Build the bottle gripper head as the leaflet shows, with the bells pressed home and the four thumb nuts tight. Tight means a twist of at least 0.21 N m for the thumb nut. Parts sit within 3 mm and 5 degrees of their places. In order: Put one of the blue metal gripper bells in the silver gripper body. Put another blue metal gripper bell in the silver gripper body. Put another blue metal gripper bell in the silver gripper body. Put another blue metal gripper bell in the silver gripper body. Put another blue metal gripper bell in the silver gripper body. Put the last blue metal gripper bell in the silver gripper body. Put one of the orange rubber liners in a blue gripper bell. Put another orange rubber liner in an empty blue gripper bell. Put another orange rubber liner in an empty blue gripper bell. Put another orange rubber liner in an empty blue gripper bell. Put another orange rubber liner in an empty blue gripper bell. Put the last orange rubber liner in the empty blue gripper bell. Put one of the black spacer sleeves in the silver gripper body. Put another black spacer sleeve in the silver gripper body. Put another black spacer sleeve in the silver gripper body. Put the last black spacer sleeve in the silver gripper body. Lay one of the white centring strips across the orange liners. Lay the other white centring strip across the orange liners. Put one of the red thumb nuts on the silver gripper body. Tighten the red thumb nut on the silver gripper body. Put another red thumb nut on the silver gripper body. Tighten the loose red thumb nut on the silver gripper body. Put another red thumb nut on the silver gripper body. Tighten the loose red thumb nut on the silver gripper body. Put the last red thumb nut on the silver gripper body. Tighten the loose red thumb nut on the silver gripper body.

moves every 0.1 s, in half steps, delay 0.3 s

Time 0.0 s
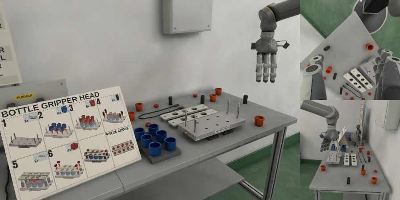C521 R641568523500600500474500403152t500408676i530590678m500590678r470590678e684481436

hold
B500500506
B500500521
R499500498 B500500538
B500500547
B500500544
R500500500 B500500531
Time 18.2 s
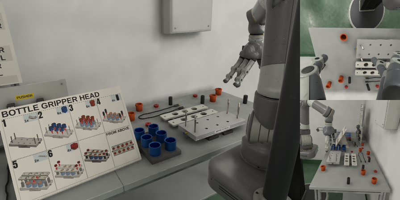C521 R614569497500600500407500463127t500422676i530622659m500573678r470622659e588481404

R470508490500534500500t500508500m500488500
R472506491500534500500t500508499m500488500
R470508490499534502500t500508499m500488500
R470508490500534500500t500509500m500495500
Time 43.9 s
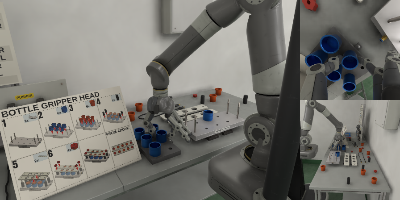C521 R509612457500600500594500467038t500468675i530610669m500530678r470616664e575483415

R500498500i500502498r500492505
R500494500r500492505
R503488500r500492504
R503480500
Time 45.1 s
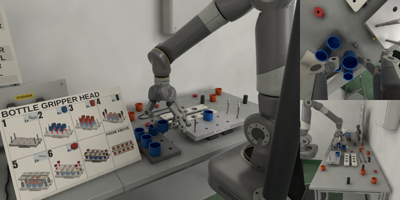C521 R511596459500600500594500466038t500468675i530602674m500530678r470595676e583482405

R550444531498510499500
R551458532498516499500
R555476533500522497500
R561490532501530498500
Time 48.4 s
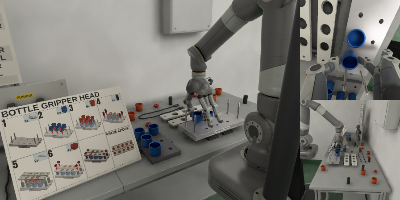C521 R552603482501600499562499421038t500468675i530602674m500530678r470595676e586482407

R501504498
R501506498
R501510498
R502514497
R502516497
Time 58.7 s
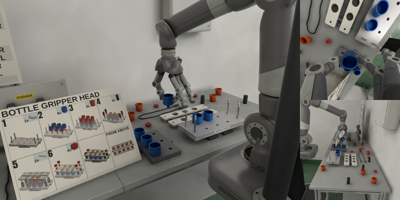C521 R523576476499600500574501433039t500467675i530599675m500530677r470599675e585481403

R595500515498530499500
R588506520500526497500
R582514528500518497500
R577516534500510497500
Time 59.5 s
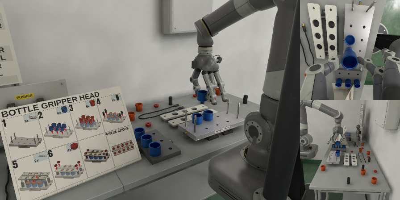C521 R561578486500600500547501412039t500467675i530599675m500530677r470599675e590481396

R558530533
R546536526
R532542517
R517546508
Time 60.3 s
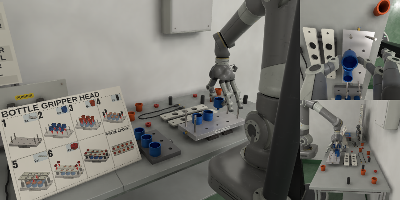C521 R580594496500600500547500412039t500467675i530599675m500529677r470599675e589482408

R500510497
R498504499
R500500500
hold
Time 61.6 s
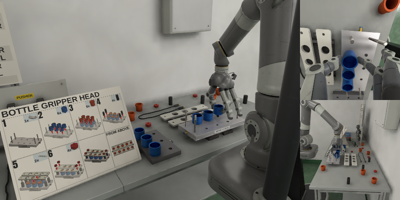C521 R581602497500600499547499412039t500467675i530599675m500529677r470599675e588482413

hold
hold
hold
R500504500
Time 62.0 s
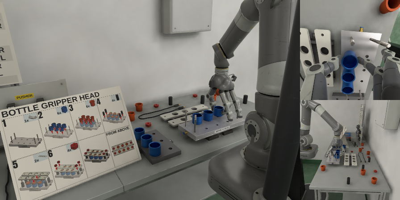C521 R581603497500600499547499412039t500467675i530599675m500529677r470599675e588482414

R500506500
R502510501
R502514501
R502516501
R500520500
R500522500
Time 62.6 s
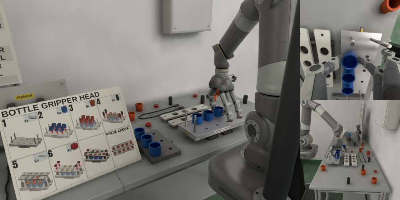C521 R581604497500600500547500412039t500467675i530599675m500530677r470599675e588482415

R500522500
R502520501
R504522501
hold
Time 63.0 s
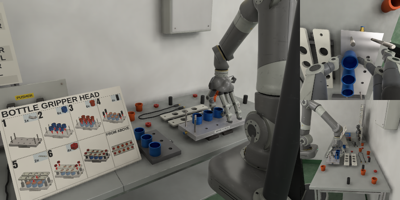C521 R581605497500600500547500412038t500468674i530599675m500530677r470599675e587482415

hold
R502518501
R502514501
R502506501
R502500501
R502496501
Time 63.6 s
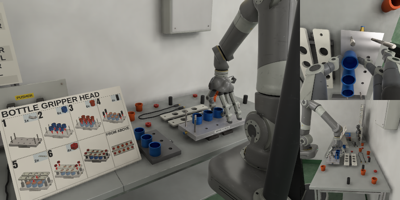C521 R581606497500600500547500412038t500468674i530599675m500530677r470599675e587482415

R502494501
R503494502
hold
R502494501
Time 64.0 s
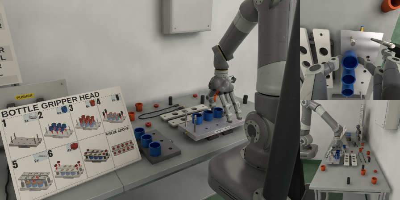C521 R581605497500600499547499412039t500468675i530599675m500530677r470599675e587482415

hold
R502496501500500500500t500522493m500466487r500499500
Rt500507498m500488497
Rt500499500m500501500r500501500
Rt500498500m500502500r500501500
Rt500497500m500502500
Rt500496500m500503500
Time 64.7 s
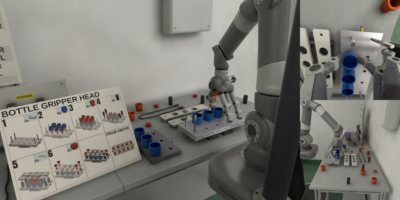C521 R581605497500600499547499412040t500467675i530599675m500531678r470598675e587482415

Rt500490501i500512492m500510500r500512493
Rt500492501i500515491m500509500r500518488
Ri500516490r500518488
Ri500514490r500514489
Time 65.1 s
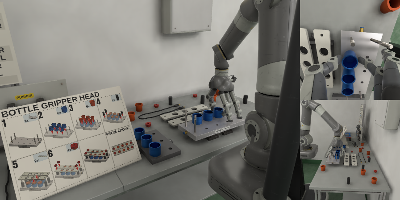C521 R581604497500600499547499412048t500463675i530600675m500534678r470600675e588482415

Ri500507494r500509493
Rt500499500i500505496r500505495
Ri500505496
Rr500502498
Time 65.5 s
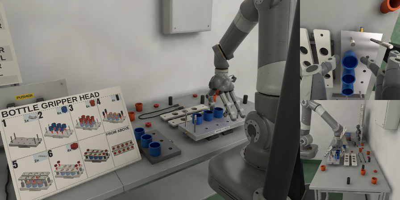C521 R581604497500600499547499412062t500456676i530618663m500542678r470620661e587482415

Ri500504496
R500498500
R500492500
R499484502
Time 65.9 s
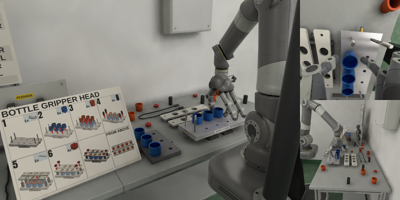C521 R581605497500600499547499412063t500456676i530623659m500542678r470624657e587482415

R497472500
R497460498
R495446494
R489438489500498500500
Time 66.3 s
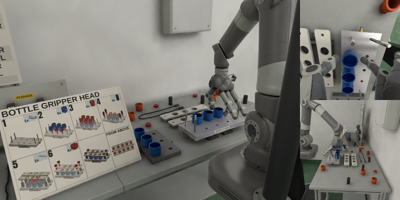C521 R581602497500600499547499412063t500456676i530624657m500542678r470625657e588482413

R474442478500492500500
R460456464500486500500
R445476450498482499500
R432490437497478500500
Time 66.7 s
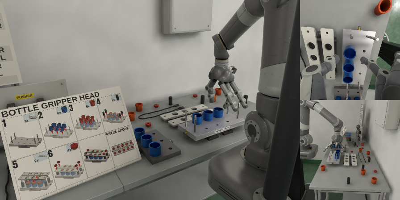C521 R579590495500600500548500413063t500456676i530624657m500542678r470625657e589481404

R427496431499474502500
R428496429499474502500
R429498432499474502500
R428502436499472502500
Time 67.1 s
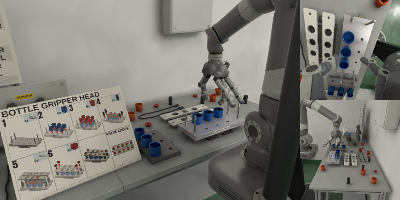C521 R566585483500600500561500421063t500456676i530624657m500542678r470625657e592482393

R426504432500472500500
R426504430499474502500
R426502430499474502500
R426502435499474502500
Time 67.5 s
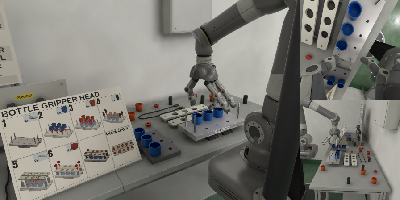C521 R550585468500600500576500435063t500456676i530624657m500542678r470625657e594483386

R425506440499478502500
R426510442499480502500
R427518451499482502500
R427524456499486502500
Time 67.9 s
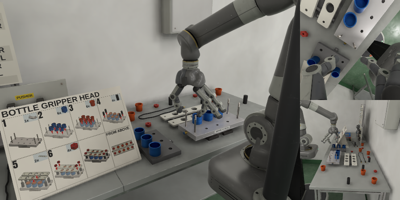C521 R534586453501600501587500451063t500456676i530624657m500542678r470625657e595483384

R428528459499488502500
R428528459499488502500
R431532464498490503500
R441538472499492504500
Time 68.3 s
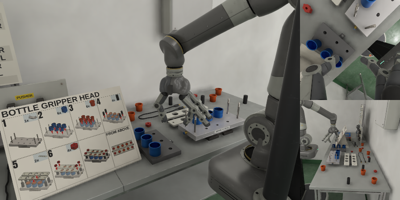C521 R517590442501600501593499463063t500456676i530624657m500542678r470625657e591482391

R459544481500494503500
R476548489499496502500
R491550495499498502500
R500546500
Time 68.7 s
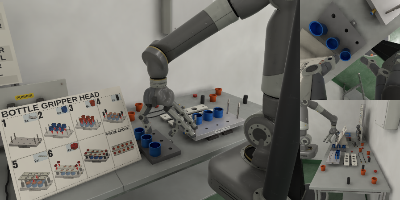C521 R504598434500600500595500470063t500456676i530624657m500542678r470625657e582482401

R500536500
R498526499
R499518502
R502510501
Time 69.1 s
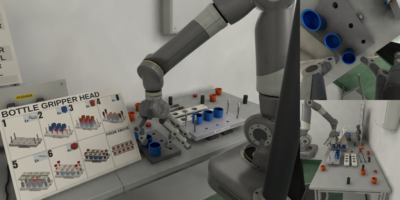C521 R502608433501600500596499471063t500456676i530624657m500542678r470625657e577482407

R502504501
hold
hold
Rt500505500m500495500
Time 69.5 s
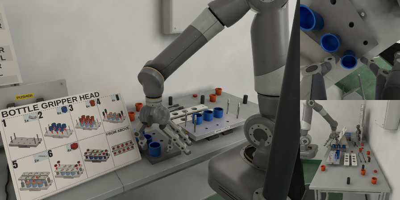C521 R502611433500600500596500471063t500456676i530624657m500542678r470625657e576482408

R500500500
Rt500505500m500495500
Rt500505500m500495500
Rt500505500m500495500
Rt500505500m500495500
Rt500505500m500495500
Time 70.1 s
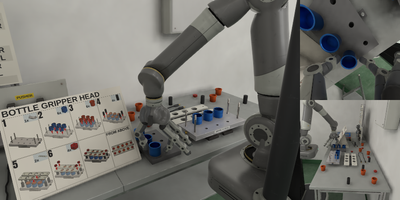C521 R502612433500600500596500471054t500460676i530624657m500537678r470625657e576482408

Rt500505500m500495500
Rt500501500m500495500
Rt500506498i500499501m500492498r500499501
Rt500517495i500495505m500476492r500494505
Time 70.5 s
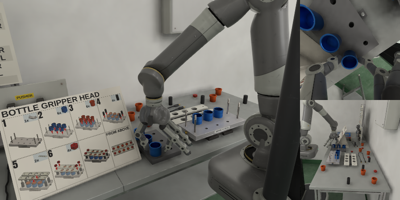C521 R502612433500600500596500471042t500465676i530624657m500531678r470625657e576482408

Rt500528490i500493506m500461483r500493506
Rt500530489i500493506m500458480r500492506
Rt500530489i500492506m500457480r500492506
Ri500492506r500492506
Ri500492506r500492505
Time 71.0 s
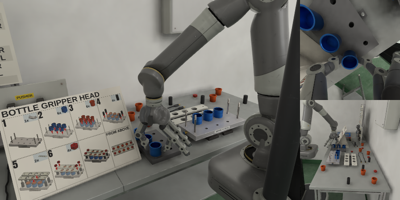C521 R502612433500600500596500471038t500468675i530619662m500530678r470619661e576483408

Ri500492505m500456480r500492505
R500498500i500493504r500492505
R500494500i500495503r500492505
R500488500i500494503r500492505
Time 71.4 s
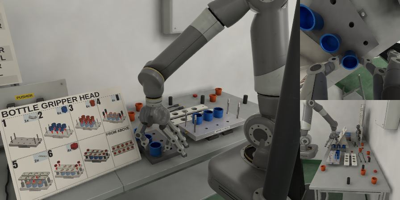C521 R502612433500600500596500471038t500468675i530610669m500530678r470609668e576483408

R499482502i500494503r500492504
R500472503
R503458502i500495502
R506444505
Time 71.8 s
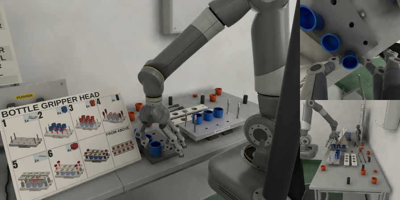C521 R502610433500600500596500471038t500468675i530602673m500530678r470600674e577482407

R513436510i500496502r500498501
R521432522
R530432536
R541442552
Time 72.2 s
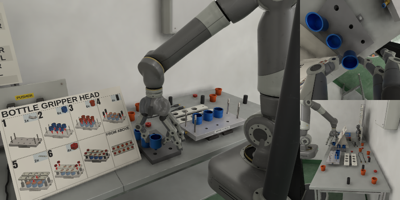C521 R503600434500600500596500471038t500468675i530597675m500530678r470596676e583481400

R547454564
R550462569
R553464569
R559468568
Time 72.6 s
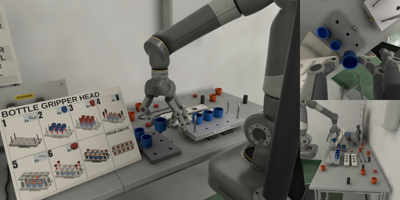C521 R510586443499600500596501471038t500468675i530595677m500530678r470594677e589481394

R564474567501498498500
R568482563501496498500
R574490552501494498500
R578496546501494498500
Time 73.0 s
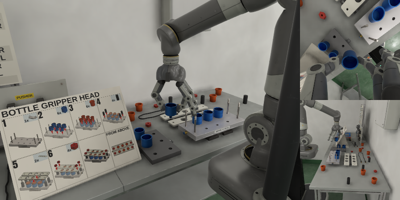C521 R522579458499600500596501471038t500468675i530595677m500530678r470594677e591482392

R581498543500494500500
R583502539500494500500
R585508533501494498500
R584512525
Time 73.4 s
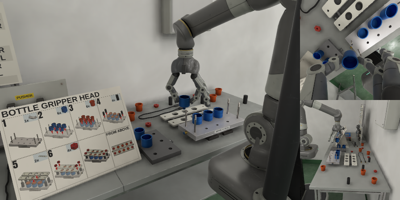C521 R539577470499600500597501476038t500468675i530595677m500530678r470594677e592482391

R582516521
R582520518
R579524516
R577526514
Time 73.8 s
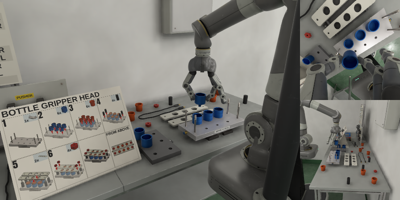C521 R557579477499600500598501479038t500468675i530595677m500530678r470594677e594482389

R577526514
R570528514
R559534513
R541538509
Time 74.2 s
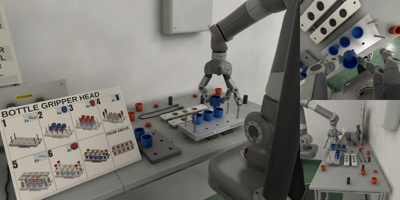C521 R575584481499600500598501479038t500468675i530595677m500530678r470594677e594482389

R523540503
R512540497
R507536498
R506528499
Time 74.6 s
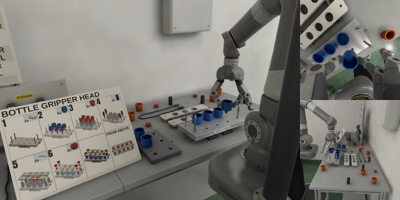C521 R586592483499600500598501479038t500468675i530595677m500530678r470594677e593482394

R502516501
R500508500
R500504500500498500500
hold
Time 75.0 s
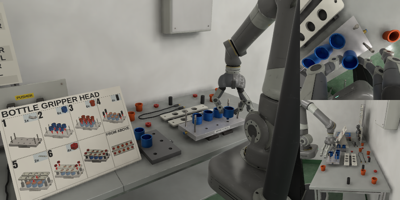C521 R588599483500600500598500479038t500468675i530595677m500530678r470594677e592481397

hold
hold
R498500499500500497500
R498504499498500496500
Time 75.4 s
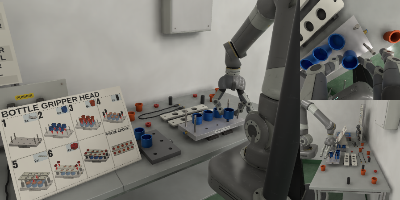C521 R588600483500600500598500480038t500468675i530595677m500530678r470594677e592481397

R498508499
R500512500498500499500
R498512499
R498512499
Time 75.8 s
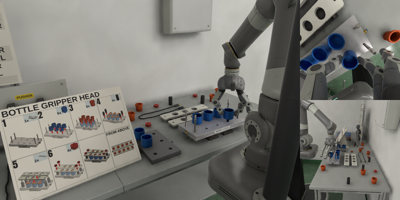C521 R588601483501600499598498480038t500468675i530595677m500530678r470594677e592481398

R500510497
R501508498
hold
hold
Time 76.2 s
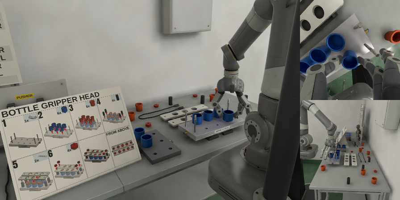C521 R588603482502600499598498480038t500468675i530595677m500530678r470594677e591481400

R500504500
R500506500
R502510501
R503514500
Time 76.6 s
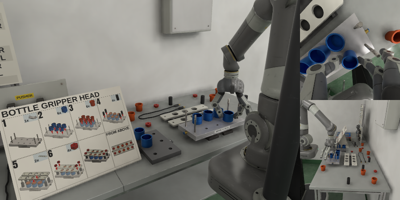C521 R588604482502600499598498480038t500468675i530595677m500530678r470594677e591481400

R501516498
R501518498
R503518500
R501520498
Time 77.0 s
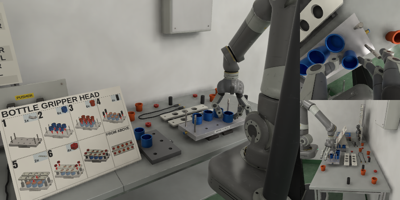C521 R588605483502600499598498480038t500468675i530595677m500530678r470594677e591481401

R501520498
R501522498498500499500
hold
hold
R502518497
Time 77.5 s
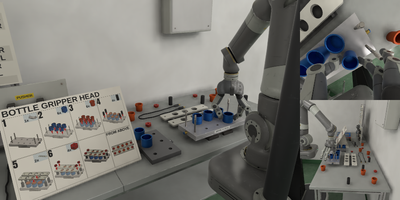C521 R588606483502600500598498480038t500469675i530595677m500530677r470594677e591481402

R502514497
R501506498
R501498498
R501496498
R501494498
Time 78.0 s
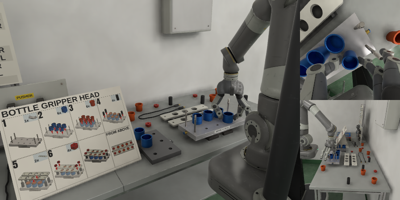C521 R588606483502600499598498480038t500469675i530595677m500530677r470594677e591481402

R501492498
hold
hold
Rt500522492m500466486
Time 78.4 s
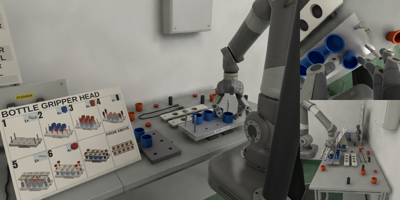C521 R588605483502600499598498480038t500468675i530595677m500530678r470594677e591481401

Rt500508498m500488497
Rt500499500m500501500
Rt500498500m500502500
Rt500497500m500503500
Rt500497500m500503500
Rt500489500i500515492m500510500r500515492
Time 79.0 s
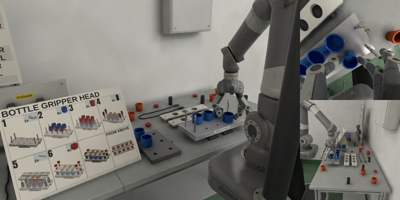C521 R588605483502600499598498480042t500466676i530595677m500532678r470594677e591481401

R500502500t500491500i500520488r500517491
Ri500521487r500517490
Ri500516489r500516489
Ri500510492r500513490
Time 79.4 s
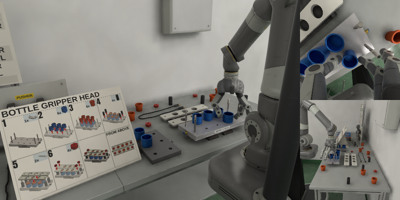C521 R588604483502600499598498480055t500460676i530602673m500538678r470602673e591481401

Ri500505495r500509492
Ri500504496r500504496
Ri500503497r500505496
Ri500503497r500505496
